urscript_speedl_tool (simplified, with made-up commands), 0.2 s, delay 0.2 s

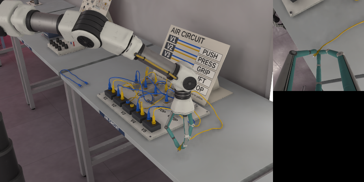R 112 863 1123, -4 99 -13, 94 0 -33, 4, tips 0 -14 198, 5 4 197, -4 4 197. Base. Camera 902, -3 48 88, 100 7 0

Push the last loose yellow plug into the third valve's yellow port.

speedl(in_tool([0.071, -0.069, -0.204, -0.09, 0.64, 0.25]), a=5)
rq_move(213)
set_thumb([0.000, 0.032, -0.016])
set_index([-0.028, -0.017, -0.020])
set_middle([0.025, -0.018, -0.017])
set_base([0.000, 0.000, 0.00])
